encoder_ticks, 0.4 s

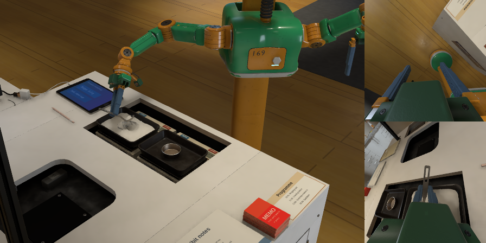R joints 99 138 -109 87 133 -40 -21, 217 -548 66, 79 -18 -59, -55 -61 -56, 13. L joints 142 45 -112 74 -59 115 -151, 346 251 278, 0 0 -100, 0 -100 0, 80. Torso joints 643. Camera 1636 -382 953, -83 4 -55, 5 100 0
3176,3618,804,3038,3559,1597,1807,13,3666,2558,771,2891,1373,3360,330,80,643

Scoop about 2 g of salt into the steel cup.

3176,3618,804,3038,3559,1597,1807,8,3666,2558,771,2891,1373,3360,330,80,643
